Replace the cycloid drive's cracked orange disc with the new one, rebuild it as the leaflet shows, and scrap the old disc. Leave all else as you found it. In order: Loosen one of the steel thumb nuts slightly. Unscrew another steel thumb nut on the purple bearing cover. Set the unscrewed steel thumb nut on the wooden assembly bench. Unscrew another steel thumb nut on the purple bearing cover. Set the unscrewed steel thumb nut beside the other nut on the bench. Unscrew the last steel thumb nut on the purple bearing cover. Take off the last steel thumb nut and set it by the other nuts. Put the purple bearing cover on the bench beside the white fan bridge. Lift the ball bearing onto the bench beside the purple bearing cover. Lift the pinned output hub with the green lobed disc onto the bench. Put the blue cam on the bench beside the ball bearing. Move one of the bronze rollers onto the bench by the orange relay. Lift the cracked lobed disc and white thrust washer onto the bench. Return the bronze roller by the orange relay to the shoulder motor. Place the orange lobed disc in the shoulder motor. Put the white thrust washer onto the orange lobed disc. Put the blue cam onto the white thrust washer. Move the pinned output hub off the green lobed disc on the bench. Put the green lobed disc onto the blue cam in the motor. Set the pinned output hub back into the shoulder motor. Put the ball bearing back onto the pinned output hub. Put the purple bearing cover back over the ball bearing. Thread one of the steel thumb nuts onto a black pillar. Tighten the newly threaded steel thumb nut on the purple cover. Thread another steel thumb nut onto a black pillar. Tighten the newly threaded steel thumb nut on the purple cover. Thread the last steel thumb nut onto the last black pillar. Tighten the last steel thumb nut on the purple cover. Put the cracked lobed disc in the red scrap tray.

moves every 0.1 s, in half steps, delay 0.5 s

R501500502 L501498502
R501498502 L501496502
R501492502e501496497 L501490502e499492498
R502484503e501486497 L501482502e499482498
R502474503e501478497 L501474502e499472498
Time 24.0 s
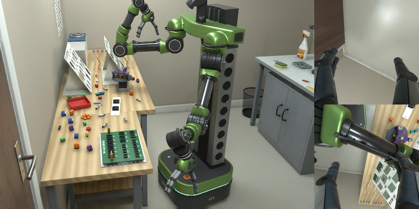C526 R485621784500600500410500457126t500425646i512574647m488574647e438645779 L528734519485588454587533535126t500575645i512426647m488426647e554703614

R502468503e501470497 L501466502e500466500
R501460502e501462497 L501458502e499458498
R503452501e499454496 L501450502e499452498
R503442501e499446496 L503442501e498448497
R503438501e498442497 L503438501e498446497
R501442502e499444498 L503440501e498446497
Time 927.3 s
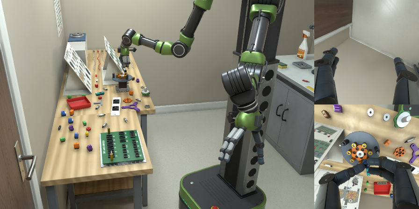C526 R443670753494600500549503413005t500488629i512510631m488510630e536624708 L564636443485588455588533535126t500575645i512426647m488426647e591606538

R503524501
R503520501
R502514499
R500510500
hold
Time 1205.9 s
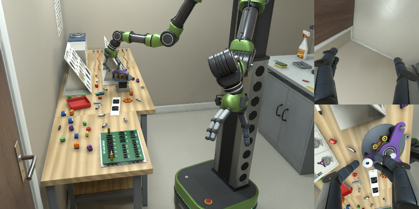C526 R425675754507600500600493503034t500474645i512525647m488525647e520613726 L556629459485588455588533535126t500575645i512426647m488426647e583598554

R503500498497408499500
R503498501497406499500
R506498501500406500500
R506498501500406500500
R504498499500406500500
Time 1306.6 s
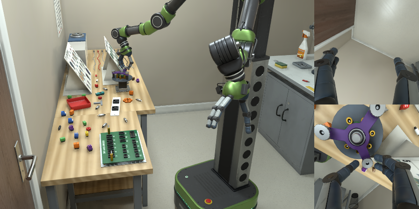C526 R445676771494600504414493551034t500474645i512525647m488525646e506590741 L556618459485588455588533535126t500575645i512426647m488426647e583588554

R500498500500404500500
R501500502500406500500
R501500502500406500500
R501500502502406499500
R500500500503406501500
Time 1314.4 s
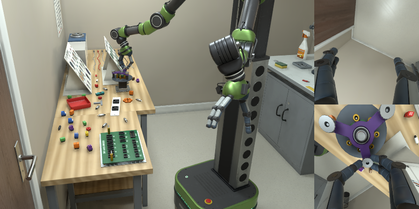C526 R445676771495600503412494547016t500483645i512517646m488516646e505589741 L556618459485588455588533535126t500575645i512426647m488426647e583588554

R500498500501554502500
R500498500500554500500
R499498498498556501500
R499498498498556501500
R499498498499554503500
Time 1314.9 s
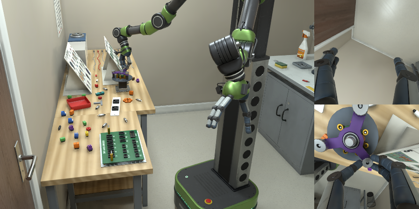C526 R445676771497600505440494580016t500483645i512517646m488516646e508590742 L556618459485588455588533535126t500575645i512426647m488426647e583588554

R500498500501554502500m500492497
R498498501500554500500
R498498501500554500500
R498498501500554500500
R498498501501554502500
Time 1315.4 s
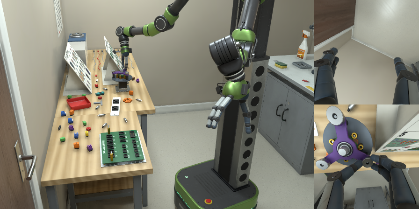C526 R445676770499600506479494597016t500483645i512517646m488516646e513594741 L556618459485588455588533535126t500575645i512426647m488426647e583588554

R498498501501554502500
R498498501501554502500
R498498501501556502500
R498498501501556502500t500507498i500493498m500494498
R498498501501554502500t500508497i500492498m500493497
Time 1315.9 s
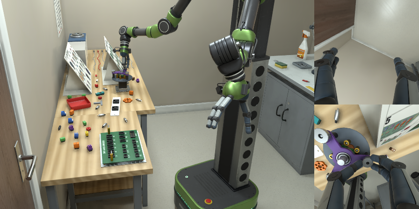C526 R445676770502600506521493598016t500483645i512517646m488516646e518598739 L556618459485588455588533535126t500575645i512426647m488426647e583588554

R498498501500554500500
R499498503500554500500
R499498503501554502500
R499498503501554502500
R499498503501554502500t500507498i500492497
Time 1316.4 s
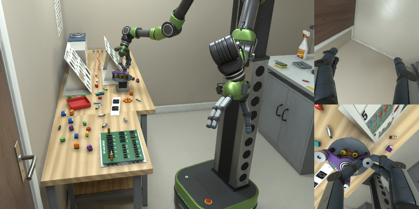C526 R445676770505600505560493580016t500483645i512517646m488516646e524601736 L556618459485588455588533535126t500575645i512426647m488426647e583588554

R499498503500554500500
R499498503500554500500t500508498i500491497m500492497
R499498503501556502500
R499498503501554502500
R501498502501552502500
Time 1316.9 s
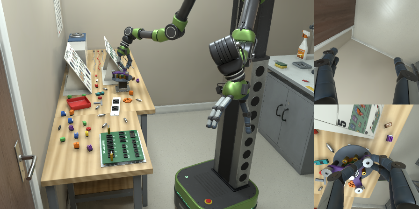C526 R444676770506600503587493548016t500484645i512518647m488516646e528604732 L556618459485588455588533535126t500575645i512426647m488426647e583588554

R501498502500548500500
R502498503500538500500
R502498503500526500500
R501498502500514500500
hold
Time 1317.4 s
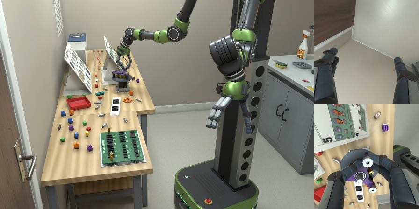C526 R444676771507600500599493508016t500484645i512518647m488516646e532606729 L556618459485588455588533535126t500575645i512426647m488426647e583588554

hold
hold
Rt500506498i500493498m500494498
Rt500502499i500498499m500498499
Rt500499500i500501500m500501500
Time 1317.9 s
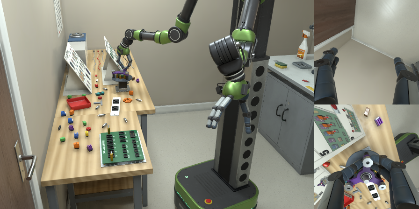C526 R444676771506600498598494481016t500484645i512518647m488516646e533607727 L556618459485588455588533535126t500575645i512426647m488426647e583588554

Rt500498500i500502500m500502500
Rt500497500i500503500m500503500
Rt500496500i500504500m500504500
Rt500493500i500506499m500507500
Rt500494500i500504499
Ri500502500m500503500
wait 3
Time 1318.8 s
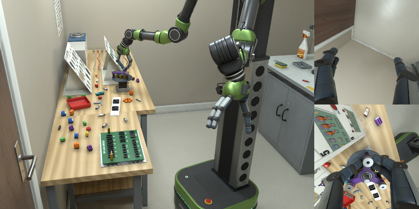C526 R444675771506600498598494480024t500480645i512522647m488520646e533607727 L556618459485588455588533535126t500575645i512426647m488426647e583588554

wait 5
R504500502500492500500
R504500502500484500500
R504500502500470500500
R503500501500456500500
R502498499500438500500
R502498499500424500500
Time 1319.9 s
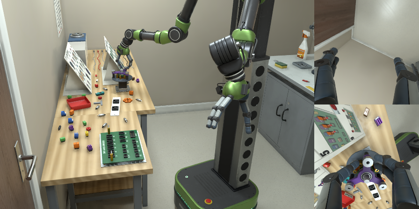C526 R444675771506600498598494480034t500474645i512525647m488525646e533607727 L556618459485588455588533535126t500575645i512426647m488426647e583588554

R502498499500414500500
R500500500500410500500
R502500499498406501500
R502498499498406501500
R504498499498406501500
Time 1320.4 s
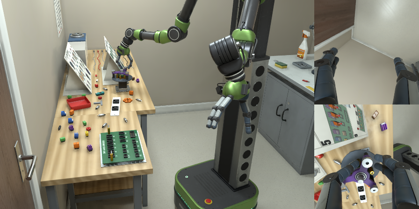C526 R444676771507600501599493512034t500474645i512525647m488525646e532606729 L556618459485588455588533535126t500575645i512426647m488426647e583588554

R506500501499406498500
R504498502499406498500
R504498499499406498500
R504498499500406500500
R503498501500404500500
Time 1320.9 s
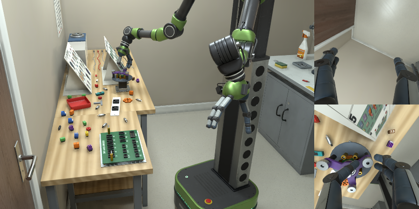C526 R444676770504600505567493574034t500474645i512525647m488525646e526603734 L556618459485588455588533535126t500575645i512426647m488426647e583588554

R503498501499404498500
R504498502499406498500
R504498502499406498500
R504498502500406500500
R504498502500406500500
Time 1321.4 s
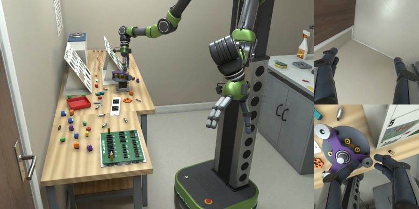C526 R445676770500600507500493600034t500474645i512525647m488525646e517597740 L556618459485588455588533535126t500575645i512426647m488426647e583588554

R504498502500406500500
R504498502500406500500
R501498502500406500500
R501498502502406499500
R501498502502404499500
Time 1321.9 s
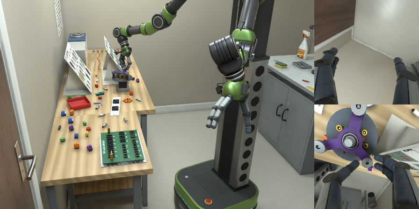C526 R445676771495600505433493574034t500474645i512525647m488525646e508590742 L556618459485588455588533535126t500575645i512426647m488426647e583588554

R504498502502404499500
R504500502500406500500
R501498502500406500500
R501498502500406500500
R501498502500406500500
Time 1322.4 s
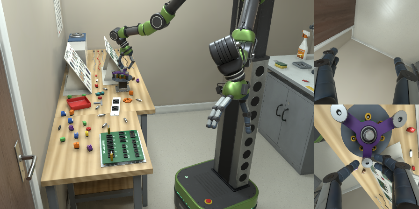C526 R445676771493600501401493509034t500474645i512525647m488525646e505590739 L556618459485588455588533535126t500575645i512426647m488426647e583588554

R501500502500406500500
R501500502501406502500
R500500500501406502500
R500500500501406502500
R498500501501406502500
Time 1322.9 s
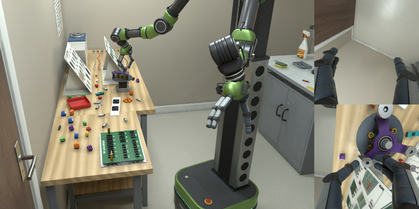C526 R445676772495600495420493440034t500474645i512525647m488525646e511595733 L556618459485588455588533535126t500575645i512426647m488426647e583588554

R498498501501406502500
R500498500501406502500
R500498500501408502500
R501500502501414502500
R499498503501426502500
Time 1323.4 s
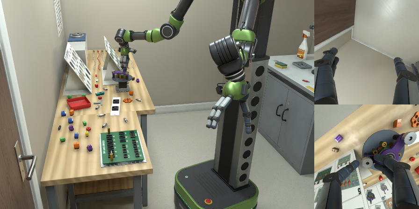C526 R445676772499600493481493402034t500474645i512525647m488525646e520602728 L556618459485588455588533535126t500575645i512426647m488426647e583588554

R501500502500438500500
R501498502500454500500
R502500503500468500500
hold
hold
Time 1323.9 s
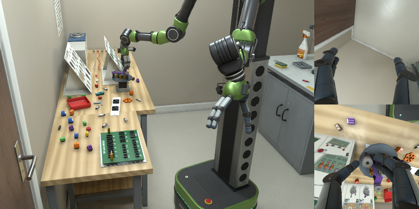C526 R444676771503600494550493413034t500474645i512525647m488525646e529606726 L556618459485588455588533535126t500575645i512426647m488426647e583588554

hold
hold
Rt500505500i500494500m500496500
hold
Rt500505500i500494500m500496500
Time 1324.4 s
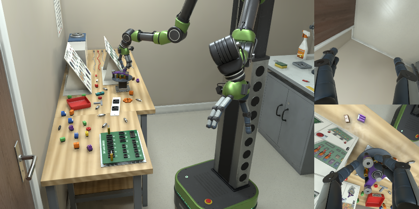C526 R444676772505600496572493431034t500474645i512525647m488525646e531607726 L556618459485588455588533535126t500575645i512426647m488426647e583588554

Rt500505500i500494500m500496500
Rt500505500i500494500m500496500
Rt500505500i500499499m500496500
Rt500501500i500498499m500499500
Rt500504498i500495498m500497499
Rt500507497i500491498m500494498
hold
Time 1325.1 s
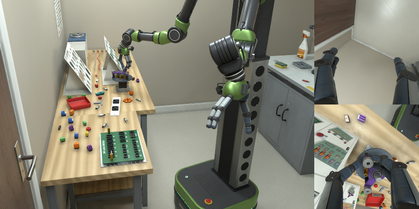C526 R444676772505600496572493431023t500480645i512519647m488521646e532607726 L556618459485588455588533535126t500575645i512426647m488426647e583588554

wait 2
R500498500500506500500
R500498500500514500500
R503498501500526500500
R503498501498538501500t500507497i500492497m500494498
R503498501498548501500t500508497i500491497m500493498
R503498501500552500500t500509497
R503498501500554500500t500510497m500493498
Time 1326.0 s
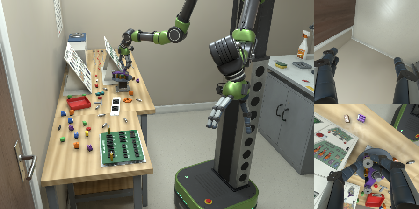C526 R444676772505600495571493430018t500483645i512517647m488519646e532607726 L556618459485588455588533535126t500575645i512426647m488426647e583588554

R503498501500554500500
R501500502500556500500
R501500502502556499500
R501498502502556499500
R501498502500556500500
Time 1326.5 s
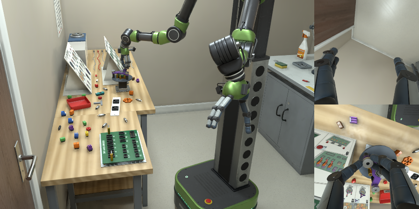C526 R444676772503600494548493413017t500483645i512516647m488518646e530606726 L556618459485588455588533535126t500575645i512426647m488426647e583588554

R503498501500556500500
R503498501500556500500
R503498501500554500500
R501498502500554500500
R501500502500554500500
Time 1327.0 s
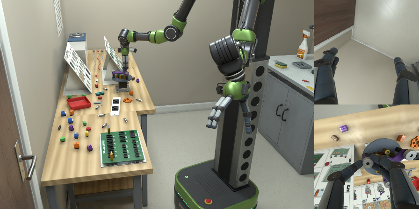C526 R445676772500600494508494401017t500483645i512516647m488518646e525604726 L556618459485588455588533535126t500575645i512426647m488426647e583588554

R503500501499556498500
R503498501499556498500
R503500501499556498500
R501498502500556500500
R503498501500556500500
